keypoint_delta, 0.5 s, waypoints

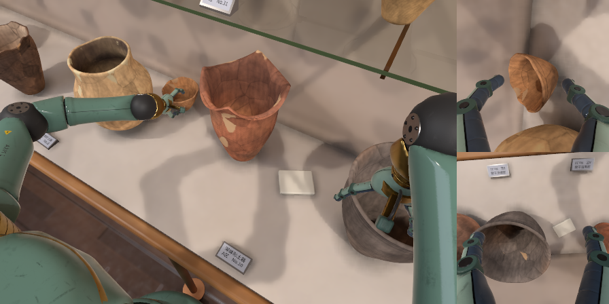R 186 378 166, 0 100 0, -85 0 52, 83, tips 0 -50 96, 0 49 97. L -161 636 642, 37 61 70, -28 79 -54, 51, tips 0 31 97, 0 -30 97. Camera 1434, -2 81 58, 100 3 0

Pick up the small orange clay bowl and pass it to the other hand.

R500500500 L515502509439504516405496530t500500500i500499500
